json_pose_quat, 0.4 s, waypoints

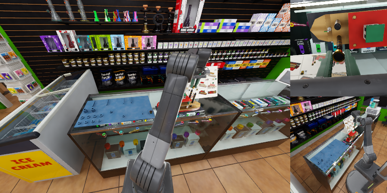R 593 -323 206, -1 0 -100, -22 97 0, 22. Head 4 36. Camera -81 4 579, 81 6 -59, 7 -100 0
{"arm": {"position": [0.593, -0.323, 0.206], "rotation": [0.005, 0.113, -0.994, 0.000], "gripper": 0.022}, "head": [0.069, 0.628]}

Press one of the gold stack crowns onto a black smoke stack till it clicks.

{"arm": {"position": [0.592, -0.320, 0.202], "gripper": 0.013}, "head": [0.071, 0.628]}
